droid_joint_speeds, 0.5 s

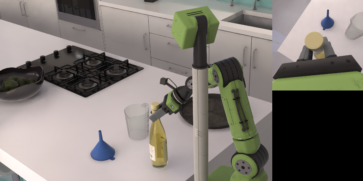R joints -97 14 -40 119 -54 12 147, 1 436 260, -44 63 -64, 82 57 0, 33. Torso joints 280. Camera -1098 -616 1150, 62 64 -45, 69 -72 -8

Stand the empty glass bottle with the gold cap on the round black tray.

[0.00, -0.11, 0.04, -0.19, 0.01, 0.20, 0.20, 1.00, 0.000]
